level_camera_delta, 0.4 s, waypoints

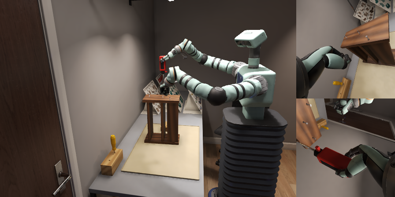R 102 217 1583, -75 53 39, -46 0 -89, 38, tips 14 12 104, 17 62 105, 5 64 105. L 88 413 1298, -3 100 3, 62 5 -79, 0, tips 29 -54 86, 17 -35 53, 5 -33 53. Base. Camera 821, -1 31 95, 100 4 0

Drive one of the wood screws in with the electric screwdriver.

R448484460501500501485t500520496i500485497m499495498 L501500498500500500500t500500500i501500501m500500500 B500500500
